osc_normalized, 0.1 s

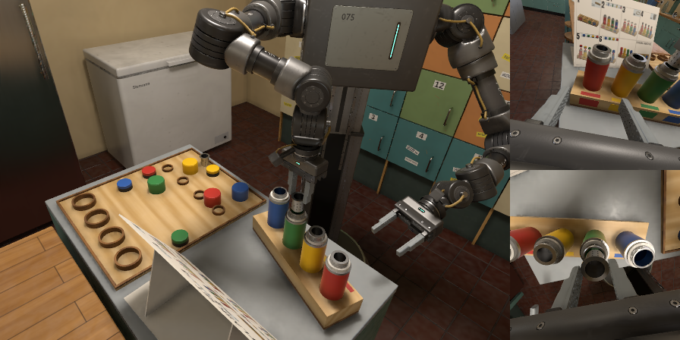R 476 -156 993, 0 0 -100, -65 -76 0, 40. L 544 71 931, 52 -77 -37, -83 -56 0, 74. Base. Camera 1185 -211 1550, -82 -7 -57, -11 99 3

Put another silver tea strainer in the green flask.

[0.002, 0.002, -0.041, 0.000, 0.000, 0.000, 0.45, 0.000, 0.000, 0.000, 0.000, 0.000, 0.000, -0.35, 0.000, 0.000, 0.000]
